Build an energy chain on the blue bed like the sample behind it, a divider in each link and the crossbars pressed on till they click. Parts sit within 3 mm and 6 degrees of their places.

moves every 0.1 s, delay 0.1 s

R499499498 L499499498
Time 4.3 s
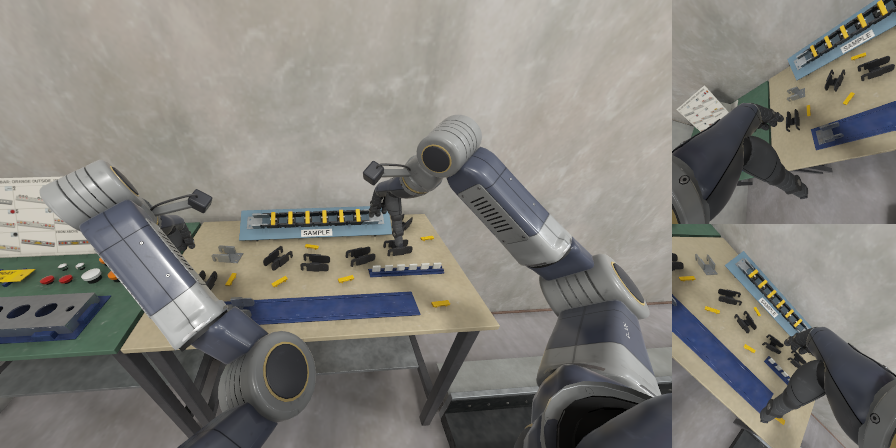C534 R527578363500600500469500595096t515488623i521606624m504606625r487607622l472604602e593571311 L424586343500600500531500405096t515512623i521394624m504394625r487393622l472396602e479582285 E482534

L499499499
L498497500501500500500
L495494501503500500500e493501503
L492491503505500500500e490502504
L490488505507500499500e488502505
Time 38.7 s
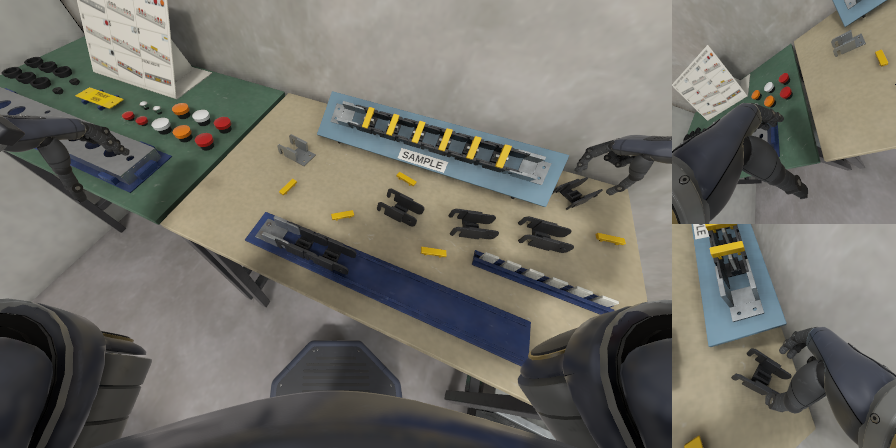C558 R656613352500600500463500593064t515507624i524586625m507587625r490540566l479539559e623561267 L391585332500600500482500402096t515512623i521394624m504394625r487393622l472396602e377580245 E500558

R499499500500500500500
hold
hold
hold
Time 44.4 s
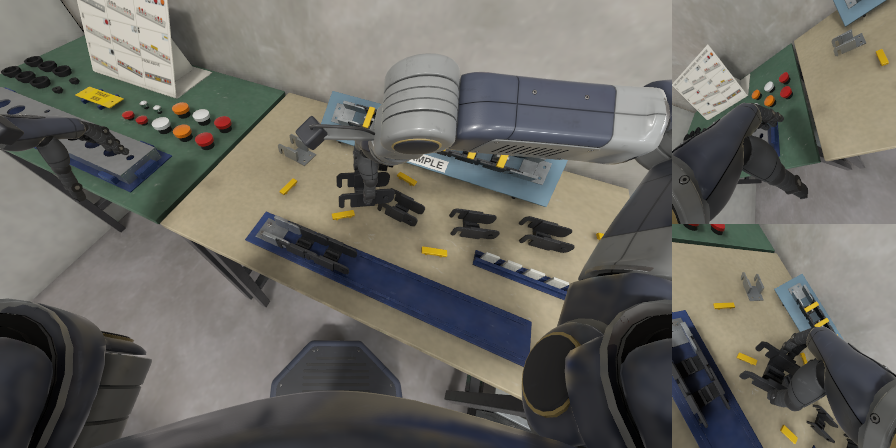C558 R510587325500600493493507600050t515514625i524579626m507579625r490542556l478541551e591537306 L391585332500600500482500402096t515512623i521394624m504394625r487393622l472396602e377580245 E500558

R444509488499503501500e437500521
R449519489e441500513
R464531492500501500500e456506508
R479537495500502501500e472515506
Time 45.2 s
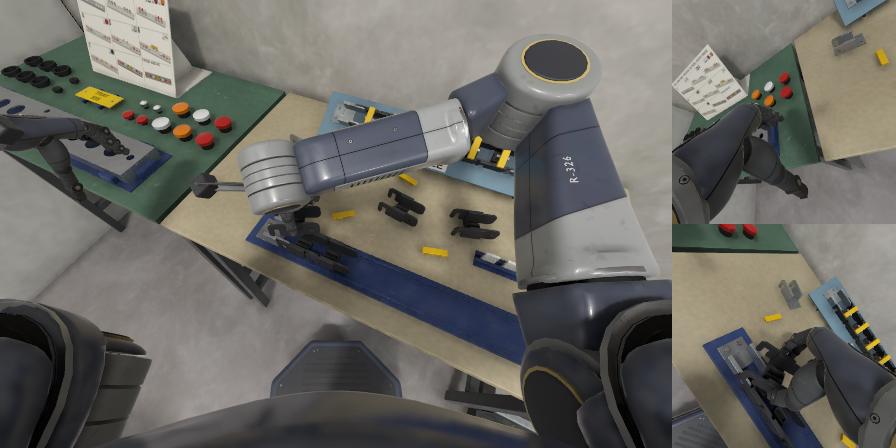C558 R479605319500600491500509600050t515514624i523579626m506579625r490543556l478541551e555541317 L391585332500600500482500402096t515512623i521394624m504394625r487393622l472396602e377580245 E500558

hold
hold
hold
hold
R502499500
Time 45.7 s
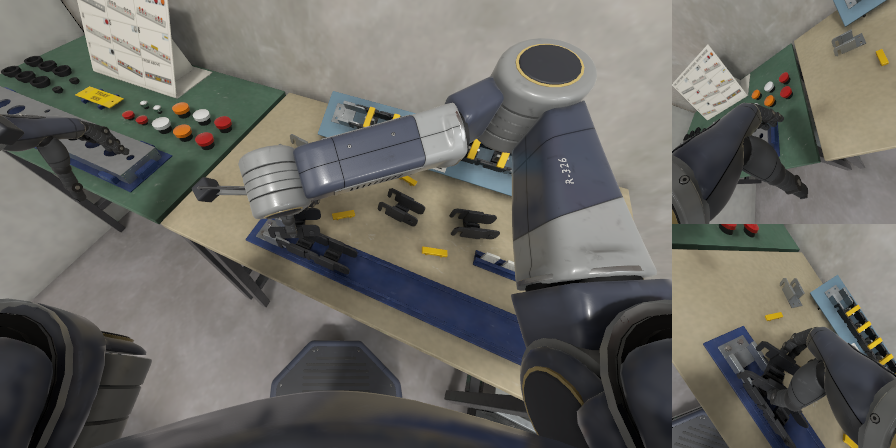C558 R479606319500600491500509600050t515514624i523579626m506579625r490543556l478541551e555541317 L391585332500600500482500402096t515512623i521394624m504394625r487393622l472396602e377580245 E500558

R503499500
hold
hold
hold
B499500496
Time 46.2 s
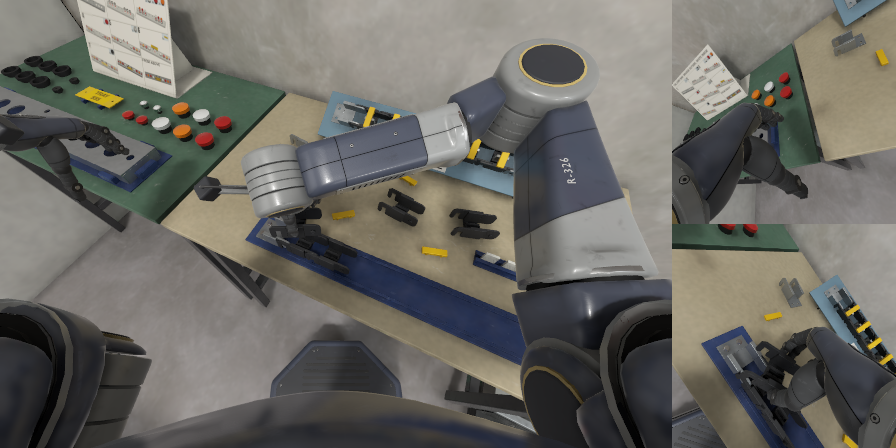C558 R480606320500600491500509600050t515514624i523579626m506579625r490543556l478541551e555541317 L391585332500600500482500402096t515512623i521394624m504394625r487393622l472396602e377580245 E500558

B495501485
B491502470
B486503455
B483503444
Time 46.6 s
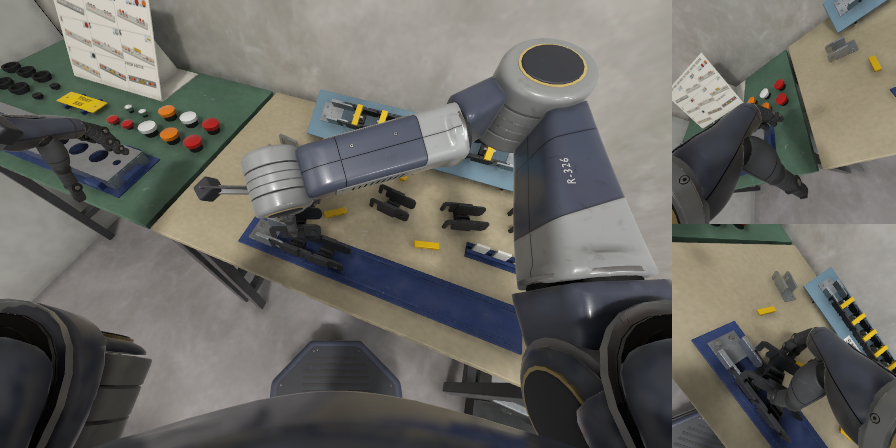C558 R480606319500600491500509600050t515514624i523579626m506579625r490543556l478541551e554541318 L391585332500600500482500402096t515512623i521394624m504394625r487393622l472396602e377580243 E500558

B480504436
B479505431
B479505431
B480504435
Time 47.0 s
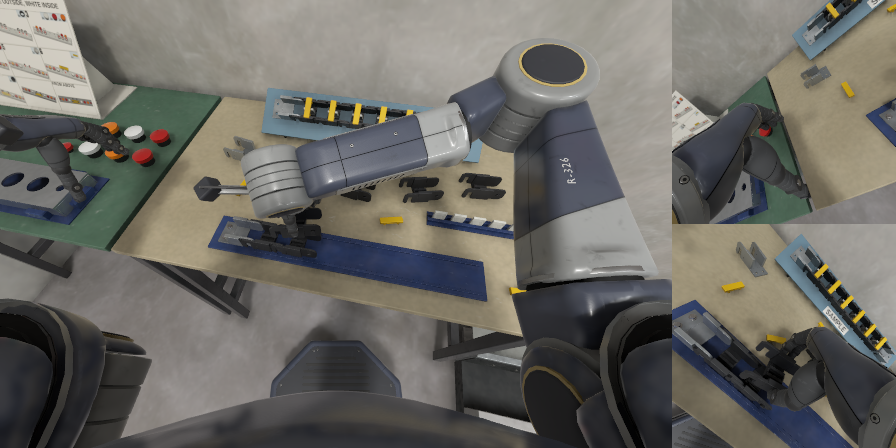C558 R480606320500600491500509600050t515514624i523579626m506579625r490543556l478541551e555541317 L391585332500600500482500402096t515512623i521394624m504394625r487393622l472396602e377580246 E500558

B482504443
B486503453
B491502467
B495501483
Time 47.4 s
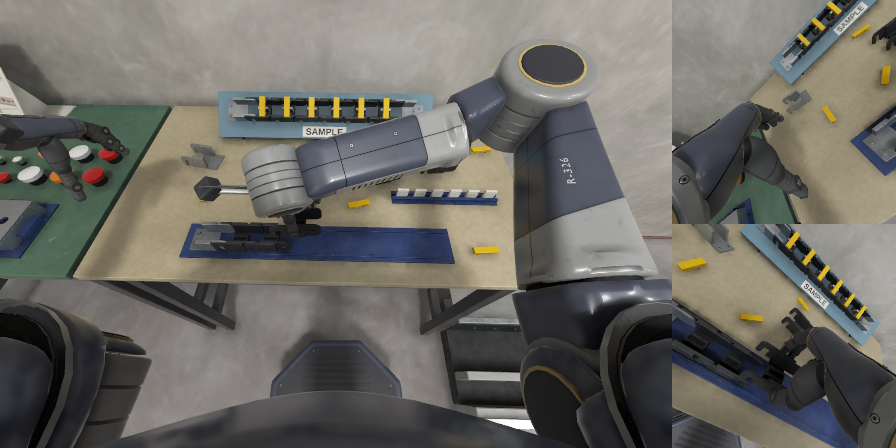C558 R480606320500600491500509600050t515514624i523579626m506579625r490543556l478541551e555541318 L391585332500600500482500402096t515512623i521394624m504394625r487393622l472396602e377580246 E500558

hold
hold
hold
hold
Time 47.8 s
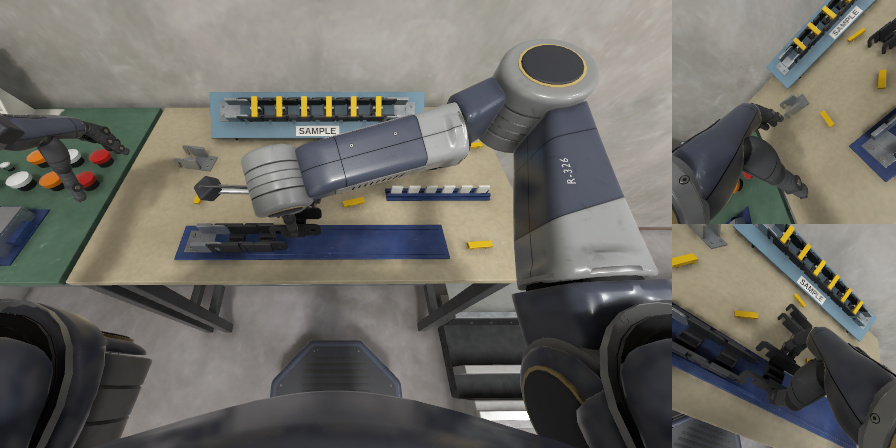C558 R480606320500600491500509600050t515514624i523579626m506579625r490543556l478541551e555541317 L391585332500600500482500402096t515512623i521394624m504394625r487393622l472396602e378580245 E500558

hold
hold
hold
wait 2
R499505499
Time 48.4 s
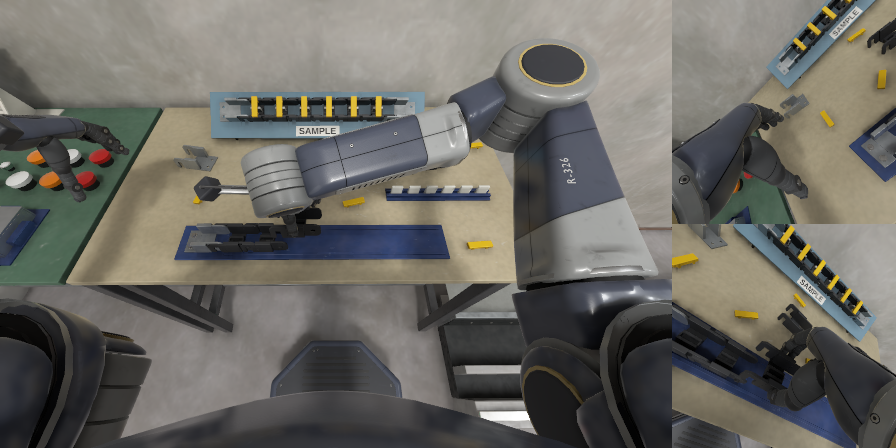C558 R480606320500600491500509600050t515514624i523579626m506579625r490543556l478541551e555541317 L391585332500600500482500402096t515512623i521394624m504394625r487393622l472396602e377580245 E500558

R497511498500500501500
R497511498
R498508499500499501500
R499505499t501521496i500489498
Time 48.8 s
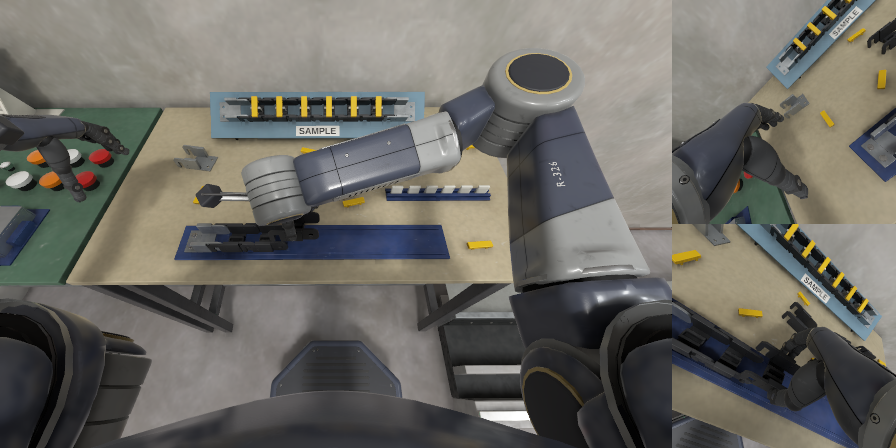C558 R478610319499600491499509600050t515514624i523579626m506579625r490543556l478541551e554543318 L391585332500600500482500402096t515512623i521394624m504394625r487393622l472396602e378580245 E500558

R501504499
R501503499
R501503498
hold
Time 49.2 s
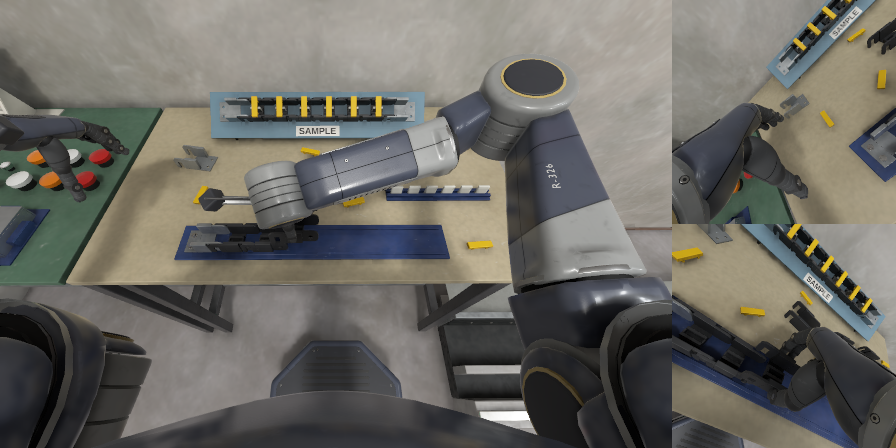C558 R478612319499600491499509600050t515514624i524579625m506579625r490543556l478541551e554545318 L391585332500600500482500402096t515512623i521394624m504394625r487393622l472396602e377580245 E500558

R501501497501500500500
R501502497503500500500
R501503497505500501500
R501505497506500501500
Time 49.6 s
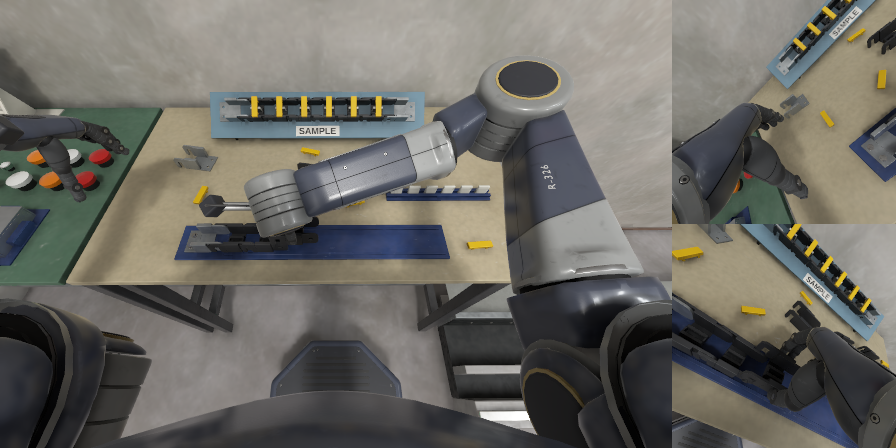C558 R478613319498600495499505600050t515514624i524579625m506579625r490543556l478541551e553545318 L391585332500600500482500402096t515512623i521394624m504394625r487393622l472396602e377580245 E500558

R501508497505500500500e493499500
R501511498
R501512498501500500500
R501511499
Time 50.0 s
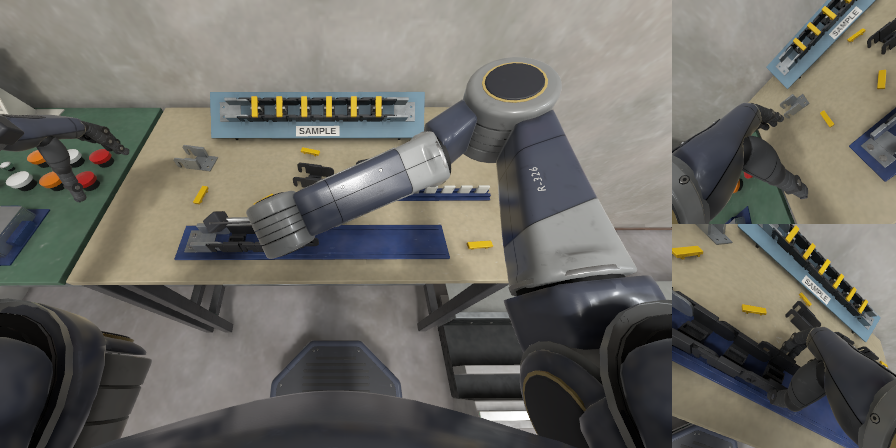C558 R478618318498600500499500600050t515514624i524579625m506579625r490543556l478541551e550546318 L391585332500600500482500402096t515512623i521394624m504394625r487393622l472396602e378580246 E500558

R501509499
R501507499 L501499499
R501504499
hold
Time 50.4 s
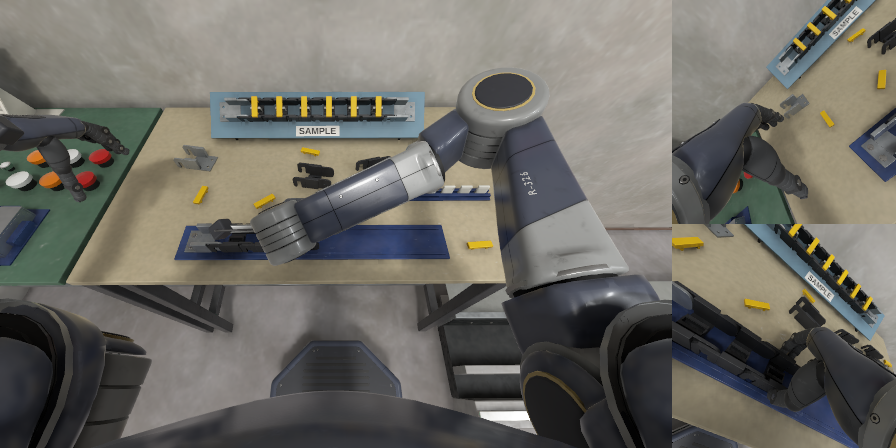C558 R478621318498600500499500600050t515514624i524579625m506579625r490543556l478541551e550548318 L391585332500600500482500402096t515512623i521394624m504394625r487393622l472396602e377580245 E500558

hold
Rt501511499i499495499m500495499
R501499499t500499500i500499500m500499500
Rt500498500i500501500m500501500
Rt500498500i500503500m500503500
Rt500497500i500504500m500504500
Rt500495500i500506500m500506500r500499502l500499501
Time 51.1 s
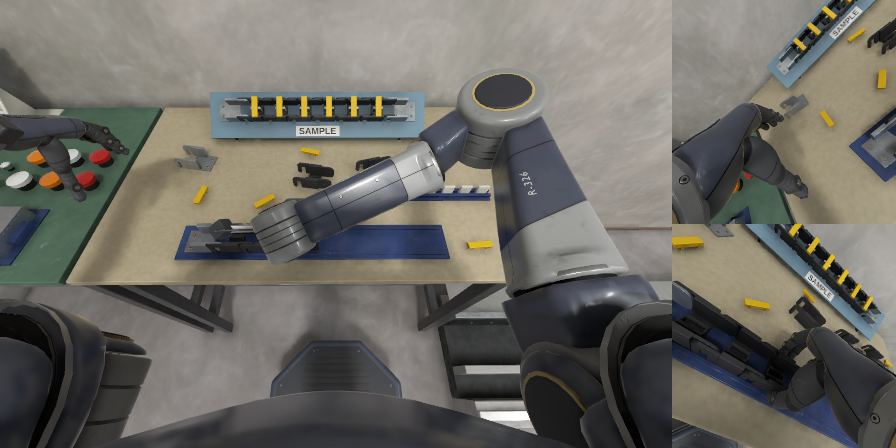C558 R478621318498600500499500600055t515511624i524581625m506581625r490543556l478541551e550549318 L391585332500600500482500402096t515512623i521394624m504394625r487393622l472396602e377580246 E500558

Rt500496500i500504500m500504500r500498504l500499504
Rt500498500r500499503l500499503
R501498500r500499506l501499505
R501490499t500501500l501499504
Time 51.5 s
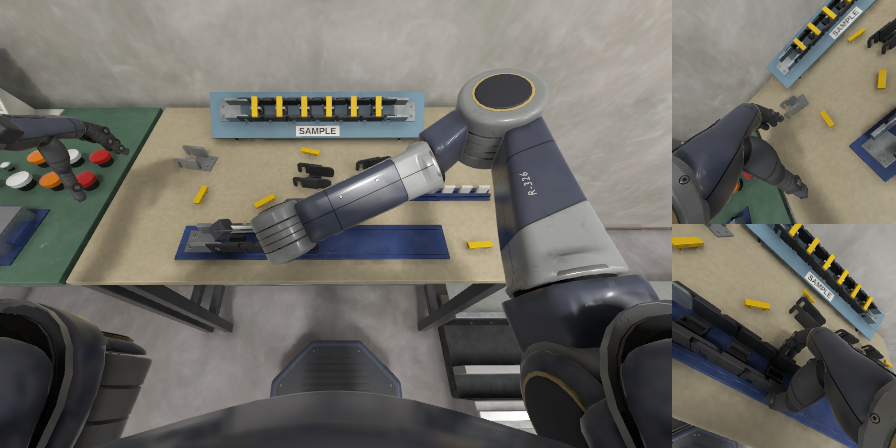C558 R478621318498600500499500600064t515507624i524586625m506586625r490541559l478540554e550549318 L391585332500600500482500402096t515512623i521394624m504394625r487393622l472396602e377580246 E500558

R502480502r500499505l501499504e504489499
R504474515501502500500l500500502e508483498
R506472531500504500500e515485498
R508481546500505500500e516491498
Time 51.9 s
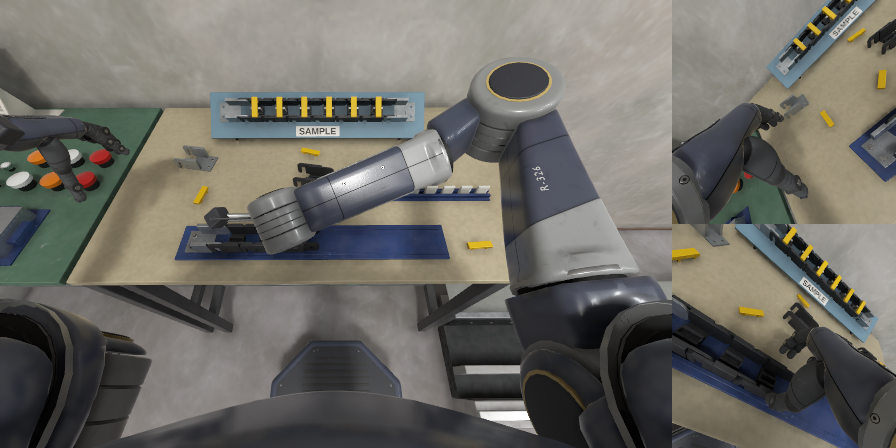C558 R479614321498600501500499600064t515507624i524586625m506586625r490540565l479539559e552544318 L391585332500600500482500402096t515512623i521394624m504394625r487393622l472396602e378580246 E500558

R509491556500506499500e513497499
R510497559500506499500e508503500
R510500558500506500500e504506501
R509503553501505500500e500506501
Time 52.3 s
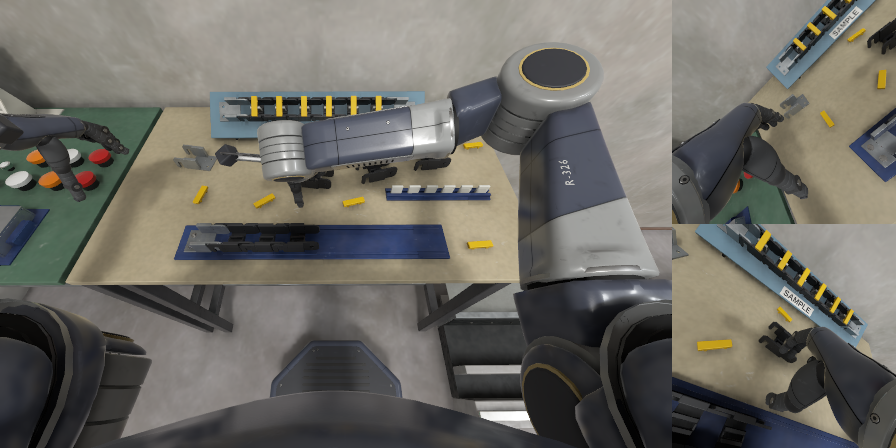C558 R482608345499600500509500600064t515507624i524586625m506586625r490540566l479539559e558542317 L391584332500600500482500402096t515512623i521394624m504394625r487393622l472396602e377580246 E500558

R508506545501504500500
R505510529501503500500
R503512514
R501507504
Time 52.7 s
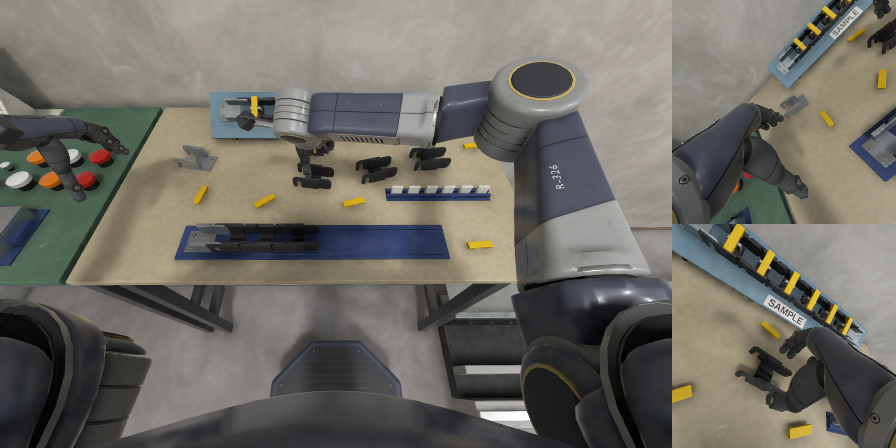C558 R485612365500600500515500599064t515507624i524586625m506586625r490540566l479539559e557547318 L391585332500600500482500402096t515512623i521394624m504394625r487393622l472396602e377580245 E500558

R501502500
hold
hold
R501506499
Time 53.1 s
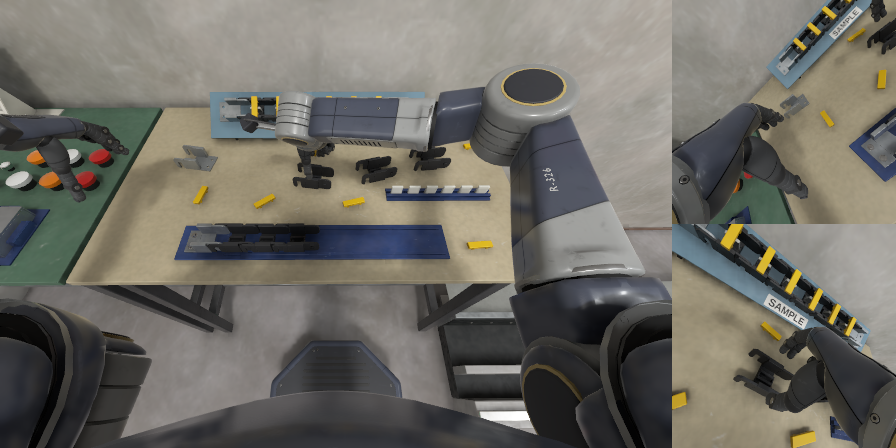C558 R485613366500600500515500599064t515507624i524586625m506586625r490540566l479539559e557547318 L391585332500600500482500402096t515512623i521394624m504394625r487393622l472396602e377580245 E500558

R501512499
R501515498
R501516498e496508501
R501513499e497504500
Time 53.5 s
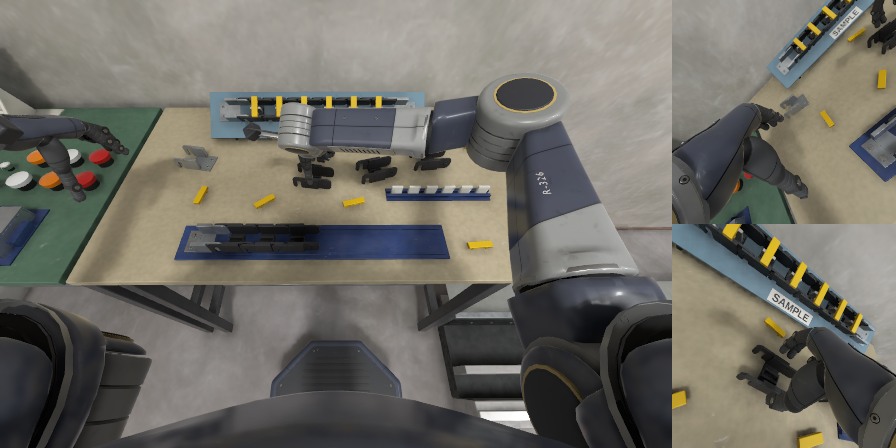C558 R485619366500600500515500599064t515507624i524586625m506586625r490540566l479539559e557550318 L391585332500600500482500402096t515512623i521394624m504394625r487393622l472396602e377580245 E500558

R501509499
R501504499
hold
hold
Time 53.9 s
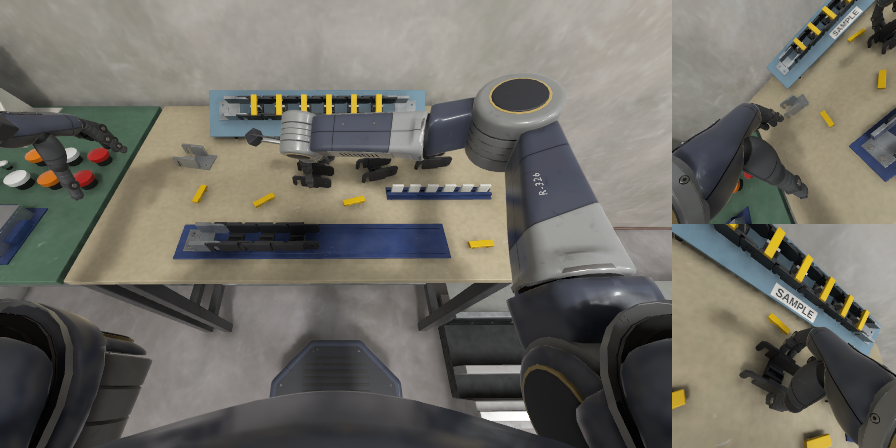C558 R485621366500600500515500599064t515507624i524586625m506586625r490540566l479539559e556550318 L391583332500600500482500402096t515512623i521394624m504394625r487393622l472396602e377579246 E500558

hold
R501500499t500505500i500495500m500495500
R501501499
Rt500505500i500495500m500495500
Rt500504500i500495500m500495500
Rt500504500i500495500m500495500
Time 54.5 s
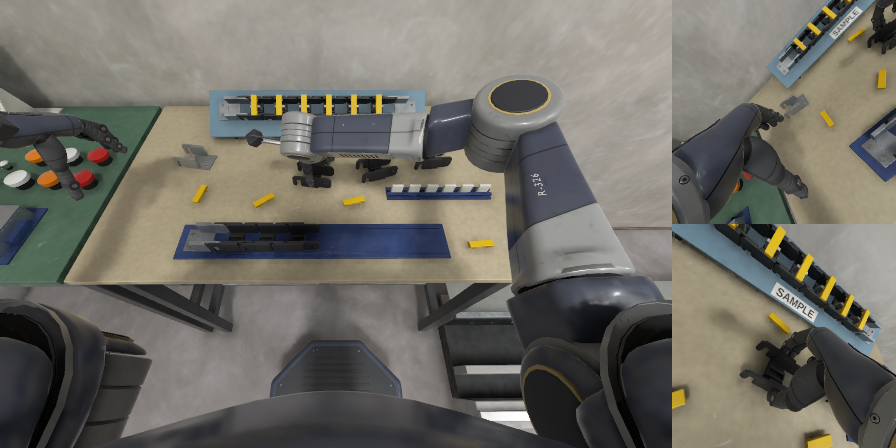C558 R485621366500600500515500599054t515512624i524581625m506581625r490540566l479539559e556550318 L391584332500600500482500402096t515512623i521394624m504394625r487393622l472396602e377579246 E500558

Ri500499500m500499500
Rt501512499i499496500m500496499r500500498l500500498
R501498499t501520497i499492499m500493498r500500497
R501491499t501521497i499491499m500491498l501500497
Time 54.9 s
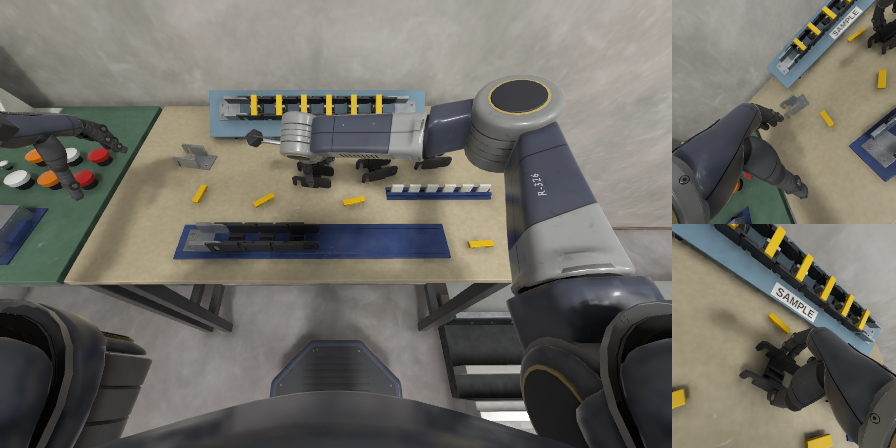C558 R485621366500600500515500599052t515513624i524580625m506580626r490540565l478539558e556550318 L391584332500600500482500402096t515512623i521394624m504394625r487393622l472396602e377579246 E500558

R502483497t501521496i499488498m500489497r500500497
R503471491499499500500r500500497l501501498
R504464483498497500500l500500498e511479497
R508468470498496500500i499489499r500500497l500500498e515479496
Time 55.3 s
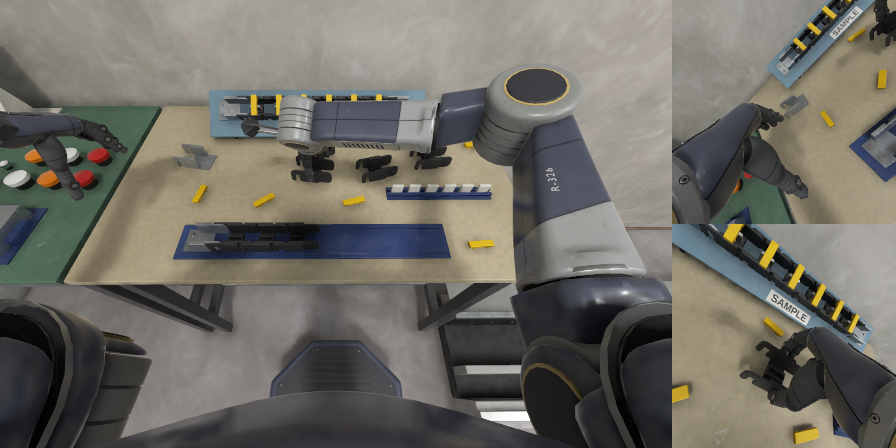C558 R486610362500600499513501599050t515514624i524579625m507579625r491540561l479540555e559544317 L391584332500600500482500402096t515512623i521394624m504394625r487393622l472396602e377579246 E500558

R511478457498495500500e520483495
R512488450497495501500r500501497l500501498e519489495
R512496447497495501500e517492495
R512501446497495500500e514495496
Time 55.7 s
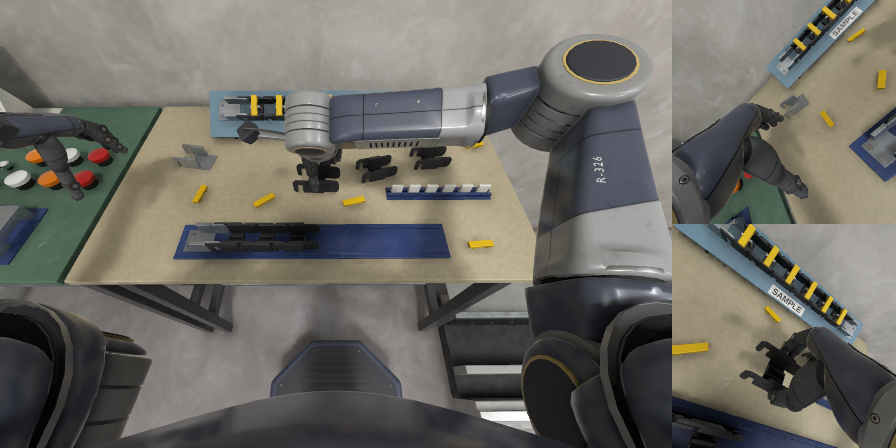C558 R490604344499600496507504600050t515514624i524579625m507579625r491541558l479540553e566539316 L391584332500600500482500402096t515512623i521394624m504394625r487393622l472396602e377579246 E500558

R512502448497495500500r499501499l500501499e510495496
R510504454497496500500
R509507463
R506511477498499500500t502521497r500502499l500501499
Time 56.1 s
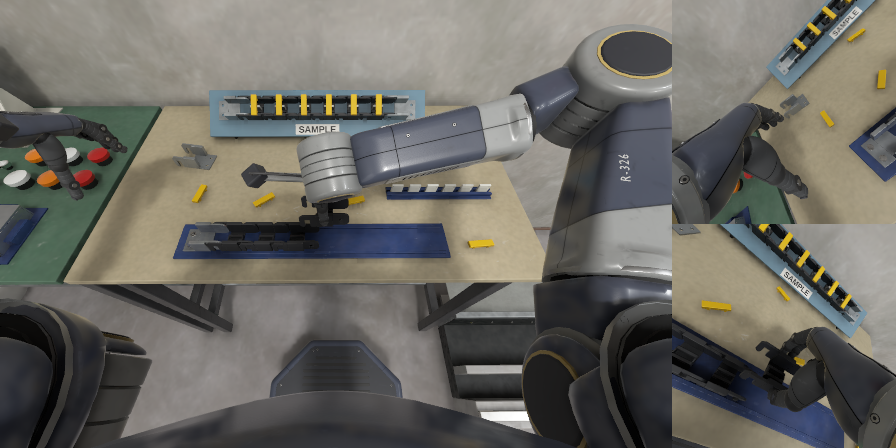C558 R495605324499600493500507600050t515514624i524579625m507579625r490541557l478541552e571537314 L391583332500600500482500402096t515512623i521394624m504394625r487393622l472396602e377579246 E500558

R503513489
R501508495499499500500
hold
hold
